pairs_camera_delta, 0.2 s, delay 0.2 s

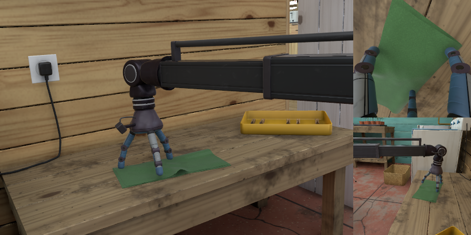R -72 125 960, 9 99 14, -35 -10 93, 142, tips 0 -82 147, 70 43 147, -71 42 146. Camera 762, -6 -97 -22

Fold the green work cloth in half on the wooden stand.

position x=-3 y=-9 z=-3 rotation rx=-0.5 ry=+0.1 rz=-0.9 thumb thumb_x=+0 thumb_y=-1 thumb_z=+0 index index_x=+1 index_y=-2 index_z=+0 middle middle_x=+6 middle_y=-4 middle_z=+3
